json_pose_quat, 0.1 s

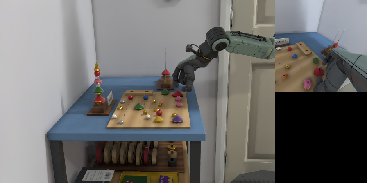R 449 120 797, 26 17 -95, 57 -82 0, 29, tips 22 23 128, 22 90 130, 8 53 89, -13 48 80. Base. Camera 276 1308 1155, 27 -92 -29, -96 -27 -4
{"arm": {"position": [0.449, 0.120, 0.797], "rotation": [0.046, -0.943, -0.295, -0.150], "gripper": 0.029, "thumb": [0.022, 0.023, 0.128], "index": [0.022, 0.090, 0.130], "middle": [0.008, 0.053, 0.089], "ring": [-0.013, 0.048, 0.080]}, "base": [0.000, 0.000, 0.000]}

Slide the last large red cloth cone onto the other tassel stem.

{"arm": {"position": [0.453, 0.119, 0.795], "index": [0.022, 0.091, 0.130], "ring": [-0.013, 0.048, 0.079]}}
